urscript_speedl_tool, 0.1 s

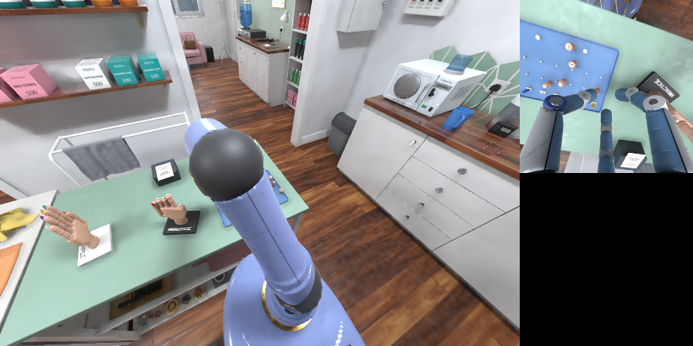R -170 562 430, -1 100 0, -98 0 -19, 31, tips 0 -24 146, 20 12 147, -21 12 147. Base. Camera 731, 0 72 69, 100 0 0

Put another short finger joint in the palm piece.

speedl(in_tool([-0.025, -0.213, 0.166, 0.04, 0.05, -0.53]), a=5)
rq_move(198)
set_thumb([0.000, 0.000, 0.000])
set_index([0.000, 0.000, 0.000])
set_middle([0.000, 0.000, 0.000])
set_base([0.000, 0.000, 0.00])
